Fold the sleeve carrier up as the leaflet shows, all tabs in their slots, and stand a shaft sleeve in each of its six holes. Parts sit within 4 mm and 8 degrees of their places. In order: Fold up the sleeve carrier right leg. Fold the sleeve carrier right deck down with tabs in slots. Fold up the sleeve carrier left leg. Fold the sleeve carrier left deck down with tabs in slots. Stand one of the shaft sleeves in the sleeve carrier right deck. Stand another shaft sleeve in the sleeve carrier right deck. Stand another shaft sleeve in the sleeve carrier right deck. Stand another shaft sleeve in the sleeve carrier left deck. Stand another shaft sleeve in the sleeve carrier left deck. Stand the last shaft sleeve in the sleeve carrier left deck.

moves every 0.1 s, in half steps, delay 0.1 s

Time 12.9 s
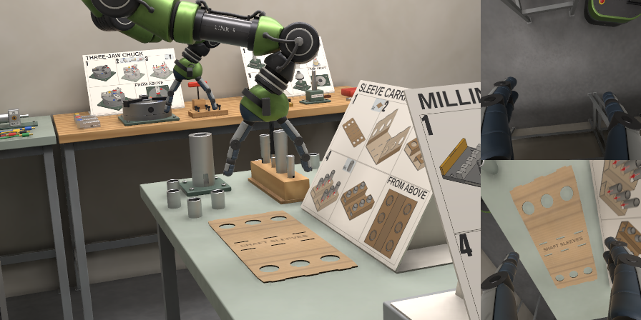C512 R509574580500600500600500505126t500425646i512574647m488574647e446489592 L458574809500600500400500495126t500575645i512426647m488426647e414498752

R496498499 L497498499
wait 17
R499498498t500501500i500499500m500499500
R505500496500500494500t500509500i500491500m500491500 L495496497
R511502495498500488500t500512500i500488500m500488500 L496496495501500497500
R505510496500510485500t500511500i500489500m500489500 L510502478506496494500
R494516500500522487500t500510499i500490499m500490499 L529510458512490490500
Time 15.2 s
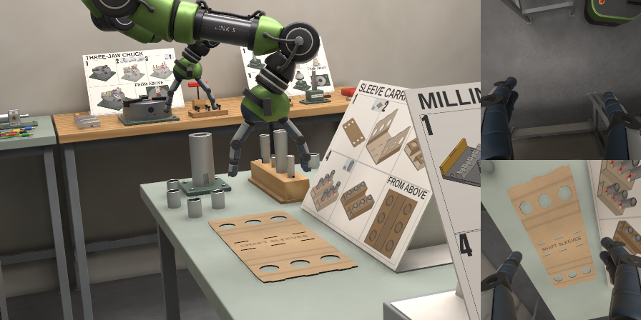C512 R510574579503600499600497505112t500435646i512564647m488564647e444490592 L458574809500600500400500495126t500575645i512426647m488426647e414499751

R482522503501532489500t500511500i500489500m500489500 L552518431517482486500
R476526503501536491500t500511500i500489500m500489500 L568522410521476485500
R475526506502538493500t500512500i500488500m500488500 L576522395520472483500
R475524506503538495500t500511498i500489497m500489497 L575520385519470481500
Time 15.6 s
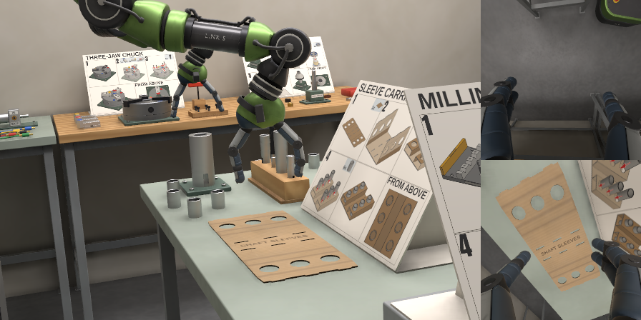C512 R508578580509600499599491488087t500447646i512552647m488552647e438496591 L467577799507599510401508485126t500575645i512426647m488426647e413503742

R473524508503538495500t500511493i500489492m500489492 L571516379519470480500
R471522509503538497500t500512487i500488486m500488486 L566512377516470478500
R469520509503538497500t500512486i500488487m500488487 L559508373514468479500
R468518512503538497500t500511490i500489491m500489491 L555504372512466477500
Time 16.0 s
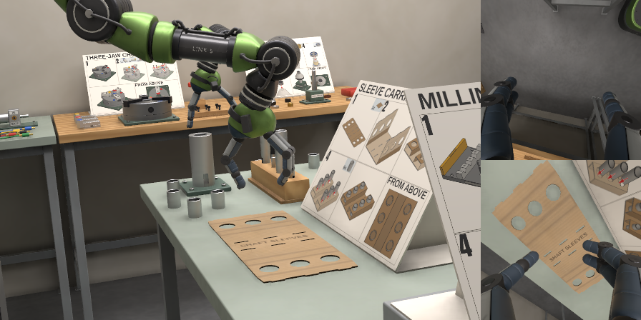C512 R505582581511599498594489467056t500462637i512536637m488536637e432500591 L479580780514596523407521471126t500575645i512426647m488426647e411508731

R468516512504538499500t500511495i500490496m500490496 L552500371509464476500
R470514511504538499500t500501499i500500499m500500499 L551498369505464475500
R470512511506538498500t500509496i500493498m500493498 L547494368501462477500
R468512512506538498500t500503499i500498499m500498499 L544488367499462475500
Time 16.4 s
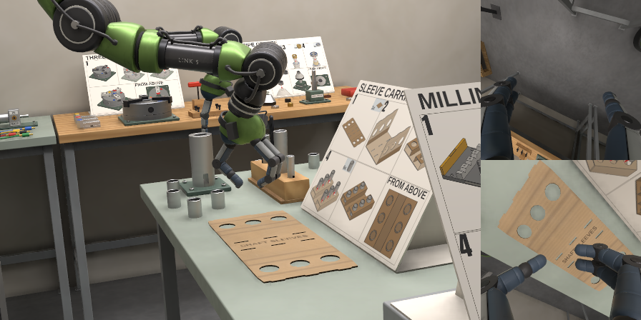C512 R501585583511599497586489450037t500472630i512527631m488527631e428503592 L487580762520593531416533457126t500575645i512426647m488426647e409510724

R468510512506538500500t500509497i500493498m500493498 L540486366495460476500
R468510512506538500500t500500502i500499501m500499501 L534482366493460477500
R468508512506538500500t500503500i500497500m500497500 L529480365489458478500
R468508512506538500500t500497502i500501501m500501501 L521480364486460481500
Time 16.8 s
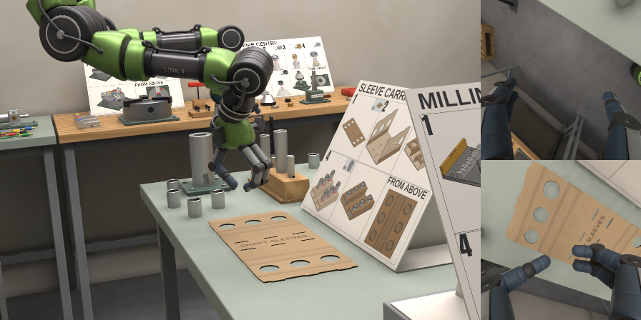C512 R495587585511599498571491430028t500477629i512523630m488523630e419508592 L495578737525590535435543437126t500575645i512426647m488426647e407512716

R466508511509538501500 L512478364483460484500
R466508511509538501500 L506476364479462488500
R466508511509538503500t500499500 L495476363479462492500
R464508511509538503500 L485478364477464494500
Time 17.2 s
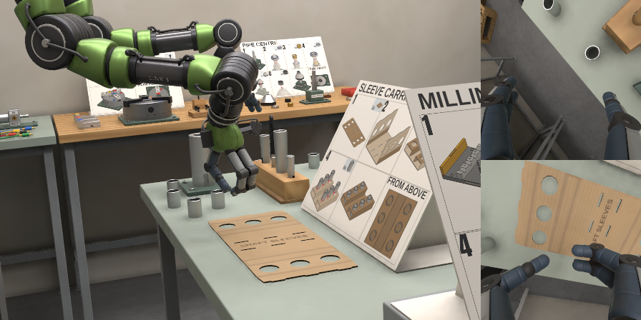C512 R491588586510600499557494418030t500476630i512523630m488523630e414511592 L498575718525591534452542423126t500575645i512426647m488426647e405512712

R464508511509538503500 L476478367477466499500
R464508511510538505500 L467478368475468501500
R464510513508536506500 L460478370475470506500
R464510513508536506500 L452478372475472508500
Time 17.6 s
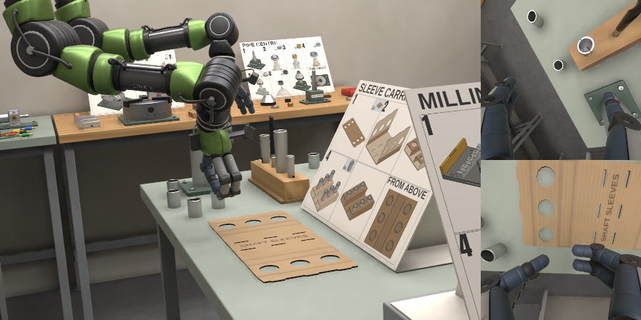C512 R485590588507600503536500407031t500475630i512523630m488523630e405514593 L494571693520594526472531409126t500575645i512426647m488426647e402513707

R464508513511536507500 L443478377476474512500
R462508514511536507500 L438476381477476513500
R464506513511536507500 L433476385478478515500
R462508514511536507500 L431476392478480515500
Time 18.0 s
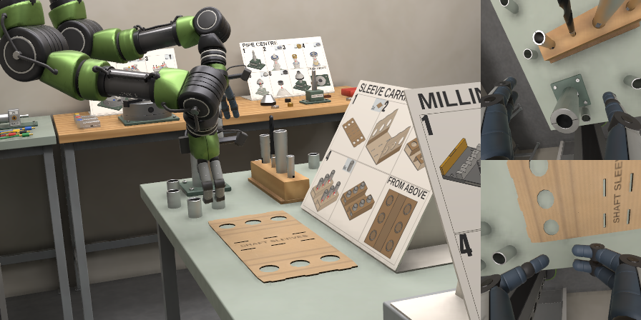C512 R479592590504600507516507402031t500475630i512523630m488523630e399516595 L486567673511598516484518403126t500575645i512426647m488426647e398514704

R466506513511534507500 L436478409482482516500
R467504514511532507500 L446482429485486513500
R478502511508522506500 L465488456490492509500
hold
